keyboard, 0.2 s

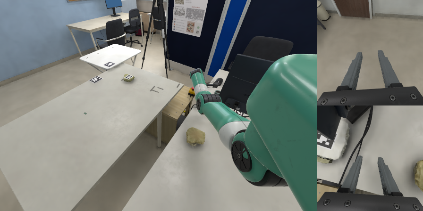R 319 588 567, 44 87 -21, -39 -2 -92, 37. L -242 369 -819, -25 65 -72, -94 0 33, 37. Base. Head -86 45. Camera 688, 0 71 71, 100 0 0

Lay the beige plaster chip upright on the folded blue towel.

R> d3 r1 w2 i2 e6 j3
